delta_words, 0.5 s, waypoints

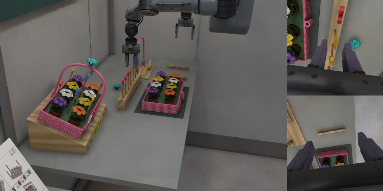R 286 552 2058, 0 100 0, 98 0 -20, 93. L -56 638 1730, 0 100 0, -98 1 21, 34. Base. Camera 834, 1 43 90, 100 -3 0

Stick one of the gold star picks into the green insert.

R right 0 L left 1 down 62 tipaway 0 B500500500
